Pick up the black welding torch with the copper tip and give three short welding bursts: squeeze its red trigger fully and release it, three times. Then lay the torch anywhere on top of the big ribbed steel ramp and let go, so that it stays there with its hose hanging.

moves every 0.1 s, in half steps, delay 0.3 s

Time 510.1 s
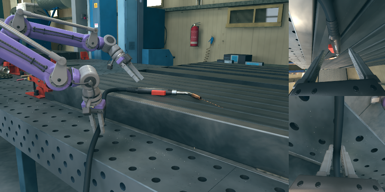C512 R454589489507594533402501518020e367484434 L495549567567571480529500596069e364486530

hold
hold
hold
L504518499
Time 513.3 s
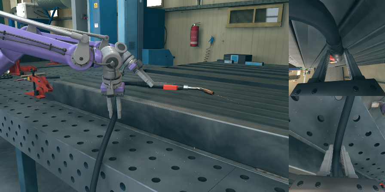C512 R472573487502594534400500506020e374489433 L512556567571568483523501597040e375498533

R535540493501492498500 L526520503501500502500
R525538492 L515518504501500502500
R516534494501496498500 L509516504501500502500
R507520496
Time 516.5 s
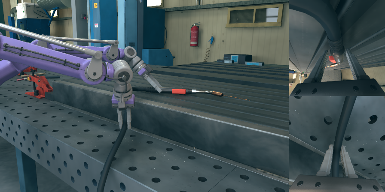C512 R480584489503594533400500508020e383500437 L522563569569571486520500598053e385511535

L491482504
L482466506
L469452506499500502500
L458444501501500504505
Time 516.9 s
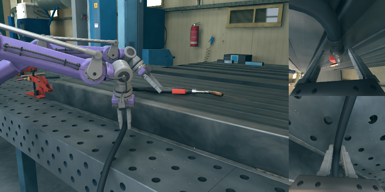C512 R480584489503594533400500508020e383500437 L522562569569571486520500598067e384511535

L447442490502500509500
L438444477503500513500
L435450472502500515500
L439456473502500515500
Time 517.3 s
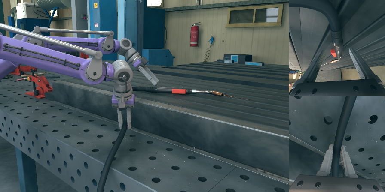C512 R480584489503594533400500508020e383500437 L514552569567572486520500598072e379503534

L452468479501500513500
L469478486502500509500
L486490492
hold
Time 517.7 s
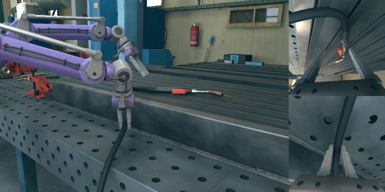C512 R480584489503594533400500508020e383500437 L501541563560579488520501598072e370491528

hold
hold
hold
L499500502
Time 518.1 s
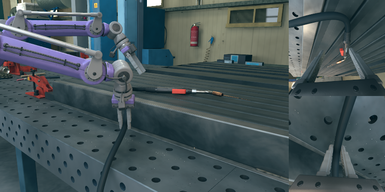C512 R480584489503594533400500508020e383500437 L498539562557581488520500598072e367488526

hold
hold
L501500502
hold
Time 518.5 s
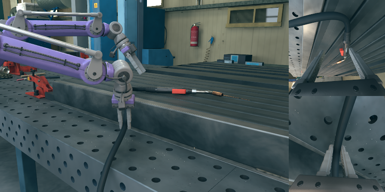C512 R480584489503594533400500508020e383500437 L498539562557581488520500598072e367488526

hold
hold
R497502497
R495506488
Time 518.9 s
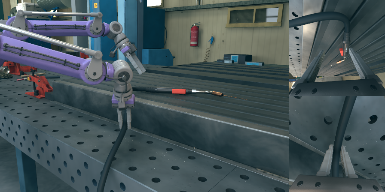C512 R480584489503594533400500508020e383500437 L498539562557581488520500598072e368488527

R494508482
R494508482
R494506484
R496506484
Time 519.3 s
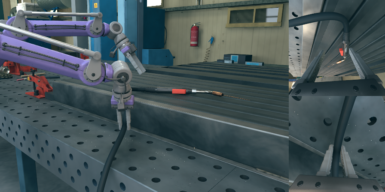C512 R479585488503594534400500508020e383499436 L498539562557581488520501598072e368488527

hold
hold
hold
hold
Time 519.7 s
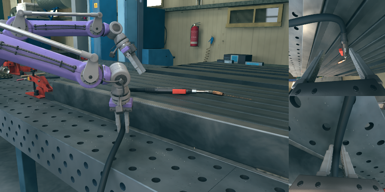C512 R478586484503594534400500508020e382498434 L498539562557581488520501598072e368488527

R500500500
hold
hold
hold
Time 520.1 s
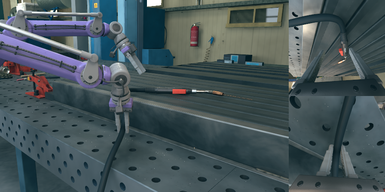C512 R478586484503594534400500508020e382498434 L498539562557581488520501598072e368488527

hold
hold
hold
hold
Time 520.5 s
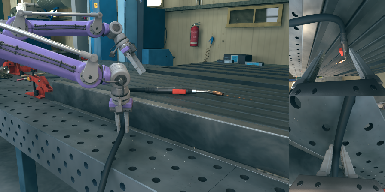C512 R478586484503594534400500508020e382498434 L498539562557581488520501598072e368488527

hold
hold
hold
R501502502500500500518
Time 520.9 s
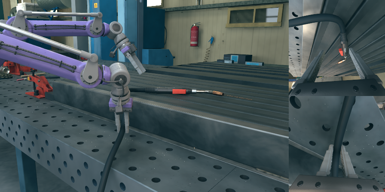C512 R478586484503594534400500508020e382498434 L498539562557581488520501598072e368488527

hold
hold
R500500500
hold
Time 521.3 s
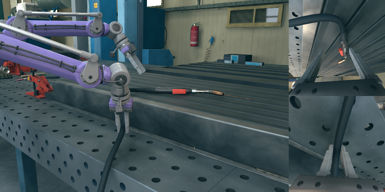C512 R478586484503594533400500508020e382498434 L498539562557581488520501598072e368488527

hold
hold
hold
hold
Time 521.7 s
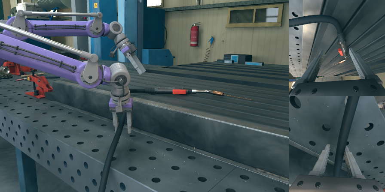C512 R478586484503594534400500508038e382498434 L498539562557581488520501598072e368488527

hold
R500500500500500500462
hold
hold
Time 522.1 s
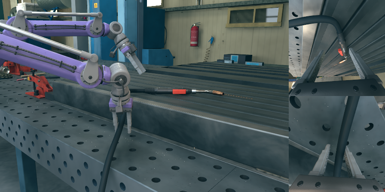C512 R478586484503594534400500508038e382498434 L498539562557581488520501598072e368488527

hold
hold
hold
hold
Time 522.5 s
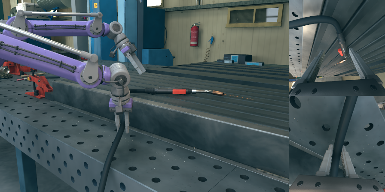C512 R478586484503594534400500508020e382498434 L498539562557581488520501598072e368488527

hold
hold
hold
hold
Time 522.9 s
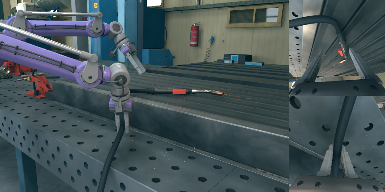C512 R478586484503594534400500509019e382498434 L498539562557581488520501598072e368488527

hold
hold
hold
hold
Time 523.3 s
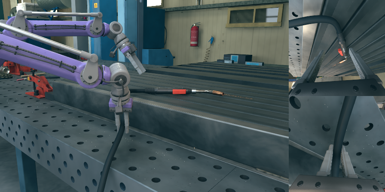C512 R478586484503594534400500509019e382498434 L498539562557581488520501598072e368488527

R501500502501500498521
hold
hold
hold
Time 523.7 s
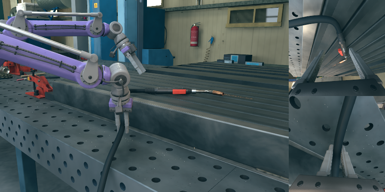C512 R478586484503594534400500509019e382498434 L498539562557581488520501598072e368488527

hold
hold
hold
hold
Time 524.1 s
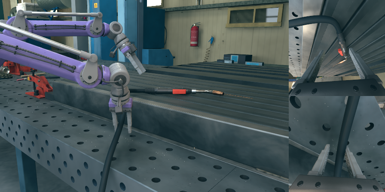C512 R478586484504594534400501509040e382498434 L498539562557581488520501598072e368488527

hold
hold
hold
hold
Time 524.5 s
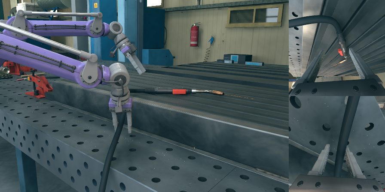C512 R478586484504594534400501509040e382498434 L498539562557581488520501598072e368488527

hold
hold
R500500500500500500460
hold
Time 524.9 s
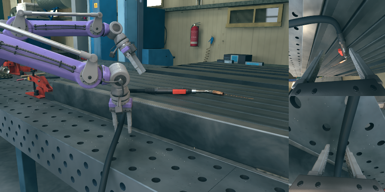C512 R478586484504594534400501509040e382498434 L498539562557581488520501598072e368488527

hold
hold
hold
hold
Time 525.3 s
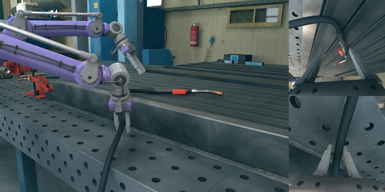C512 R478586484504594534400501509022e382498434 L498539562557581488520501598072e368488527

hold
hold
R502500501500498500532
hold
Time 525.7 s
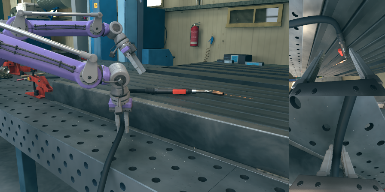C512 R478586484504594534400501509020e382498434 L498539562557581488520501598072e368488527

hold
R499502502500500500500
hold
R500500500
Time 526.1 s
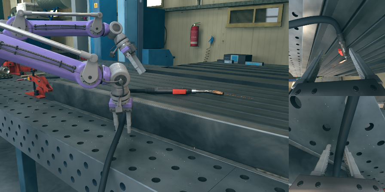C512 R478586484504594534400501508034e382498434 L498539562557581488520501598072e368488527

R501488496
R501472488
R495452480500500500503
R486434474
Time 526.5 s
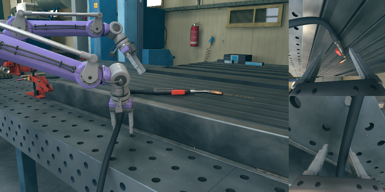C512 R478586484504594534400501508052e382498434 L498539562557581488520501598072e368488527

R472428472500500500509
R453430473
R442438476500500500507
R442442478
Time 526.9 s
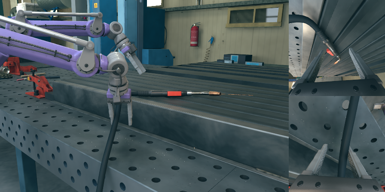C512 R477577481504594534400501508055e378493432 L498539562557581488520501598072e368488527

R451452481
R467464485 L500500500
R481480493
R492492498
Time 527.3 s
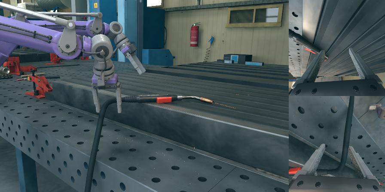C512 R464562475504594534400501509068e366482428 L498539562557581488520501598072e368488527

R498498499499500502505
hold
R500500500500500500500
hold
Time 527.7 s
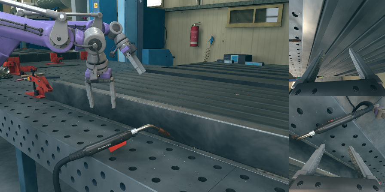C512 R461558473504594534400501509068e361479426 L498539562557581488520501598072e368488527

R500500500500500500497
hold
hold
hold
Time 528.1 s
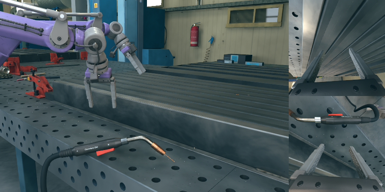C512 R461558473503594534400500509073e361479426 L498539562557581488520501598072e368488527

hold
hold
hold
hold
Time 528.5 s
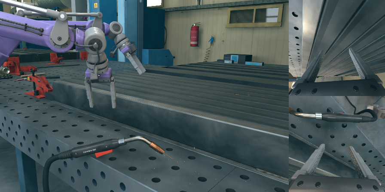C512 R461558473503594534400500509070e361479426 L498539562557581488520501598072e368488527

hold
hold
hold
hold
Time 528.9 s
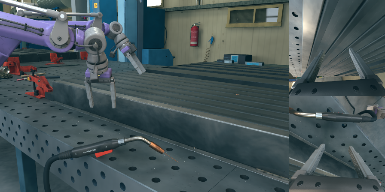C512 R461558473503594534400500509070e361479426 L498539562557581488520501598072e368488527

hold
hold
hold
hold
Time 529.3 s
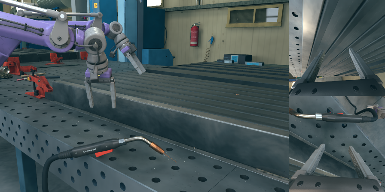C512 R461558473503594534400500509070e361479426 L498539562557581488520501598072e368488527

hold
hold
hold
R506500479 L486500482505498497500
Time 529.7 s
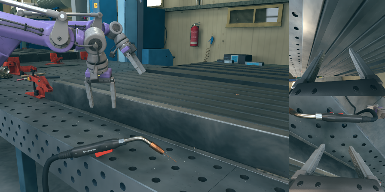C512 R461558473503594534400500509070e361479426 L498539562557581488520501598072e368488527

R510500455502502501500 L470500459512496495500
R513500429502504501500 L454498432519496492500
R515500413501506498500 L443498417523494492500
R518498408501506498500 L438502413525494492500
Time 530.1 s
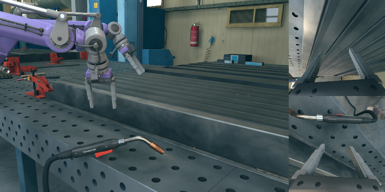C512 R461558472503594534400500509070e361479426 L497539561558581489519499598072e366486525

R518496408502506501500 L436504415527494493500
R519498406502506501500 L436506415527494493500
R520500402500506500500 L436504413525494492500
R522502402500506500500 L436504413525494492500
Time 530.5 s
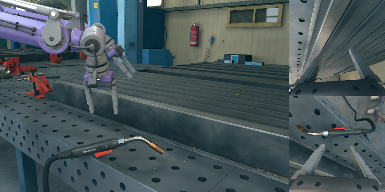C512 R465557452505594535401501513070e361478421 L484540543564577507514480597072e348474513

R523502405500506500500 L438504413527494493500
R524500403500506500500 L440506414527494493500
R522498402500506500500 L442508414525494492500
R523498407502506499500 L444512415525494490500
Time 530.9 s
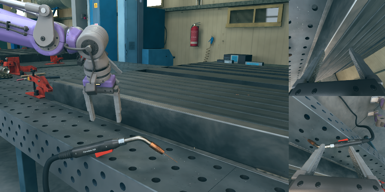C512 R469557434506593536401500517070e364480415 L472541526567571522508463593072e331468506

R523498415501506498500 L446518413525494490503
R517500434500504500500 L446522413525492490500
R509502457 L444524413526492488500
R504502478 L447530411526492488496
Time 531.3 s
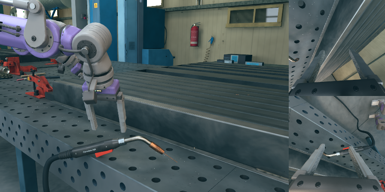C512 R474557411508593537402500521070e368483408 L458543505571558540500444583072e322467505

R502500492 L449536410525492490500
L453542411525492490500
L457546414525494490506
L460550417525494492514
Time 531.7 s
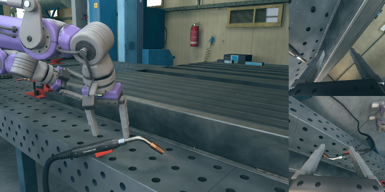C512 R476557403509593536403500523070e371486405 L446549486573543553490429570075e328468501

L462554417526494495500
L465558422523494498500
L468564432521494499500
L476576450516496500489
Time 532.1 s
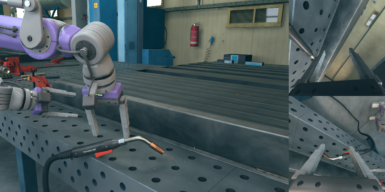C512 R476557403509593536403500523070e372486405 L436558467573526563482418555070e343474484

L485586469512498501500
L492586490506498502500
L496582501502498501492
L496568507
